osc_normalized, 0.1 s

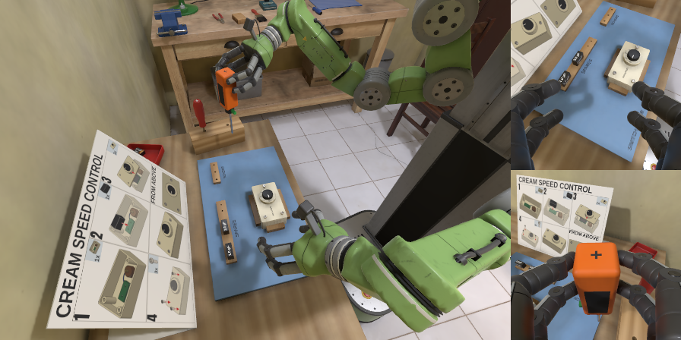R 527 -402 293, 88 21 -43, 24 -97 1, 35, tips 18 -24 146, 18 27 146, -18 27 146, -18 -24 146. L 572 20 188, 18 -68 -71, -97 -25 0, 74, tips 18 45 146, 18 -45 146, -18 -45 146, -18 45 146. Base. Camera 709 200 655, -25 -59 -77, -91 41 -2

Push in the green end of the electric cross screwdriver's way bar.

[0.014, 0.138, -0.003, 0.002, -0.005, 0.108, 0.68, 0.000, 0.000, 0.000, 0.000, 0.000, 0.000, 0.000, 0.000, 0.000, 0.000, 0.000, 0.000, -0.002, -0.043, 0.009, -0.062, -0.001, -0.056, -0.18, 0.000, 0.000, 0.000, 0.000, 0.000, 0.000, 0.000, 0.000, 0.000, 0.000, 0.000, 0.000, 0.000, 0.000, 0.000]
